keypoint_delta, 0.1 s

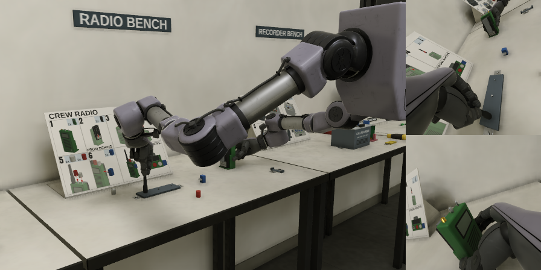R 106 384 1523, -70 50 -51, -59 -1 81, 54, tips 15 13 124, 24 82 126, 5 82 125, -12 43 55, -28 40 51. L -188 345 1183, -2 100 2, -15 2 -99, 0, tips 16 -39 123, 21 -52 125, 5 -55 125, -12 -41 58, -27 -38 54. Base. Camera 1229, 0 19 98, 100 1 0

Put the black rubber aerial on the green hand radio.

R500501499491500512509501488t502534492i501484498m499482496r500500500l500500500 L503479503t501491497i500504499m500505497r500499499l500499499 B500500500
